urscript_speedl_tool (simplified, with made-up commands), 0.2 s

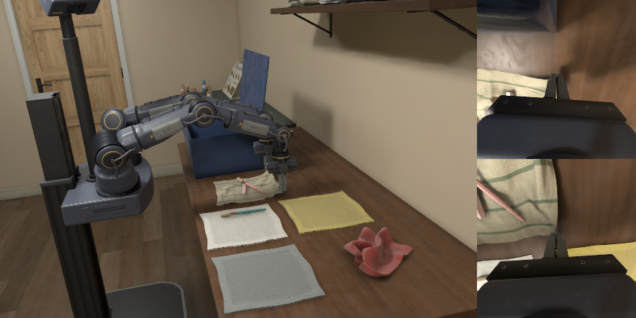R 120 675 1532, 0 100 0, 99 0 12, 2. L 77 674 1764, 0 100 0, 99 0 12, 2. Base. Camera 711, -3 33 94, 100 8 0

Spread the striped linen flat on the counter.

right: speedl(in_tool([0.000, 0.004, 0.001, 0.03, 0.01, -0.02]), a=5)
right: rq_move(255)
left: speedl(in_tool([0.003, 0.002, 0.003, 0.00, 0.00, 0.00]), a=5)
left: rq_move(251)
set_base([0.000, 0.000, 0.00])
